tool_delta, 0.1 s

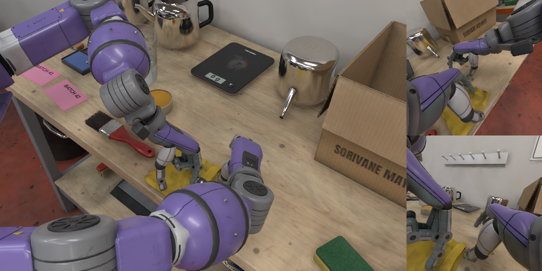R 47 626 557, -26 80 54, 39 -43 82, 40, tips 15 9 124, 15 84 125, 7 44 74, -10 40 66. L -56 618 491, -9 94 -33, -90 -22 -38, 32, tips 15 -14 125, 15 -80 126, 6 -44 74, -10 -40 66. Camera 1572, -1 70 71, 100 1 0

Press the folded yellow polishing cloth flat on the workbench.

R501497506502503505499t500500500i500500500m499500500r500500500 L504496506500501500501t500500500i500500500m500500500r500500500
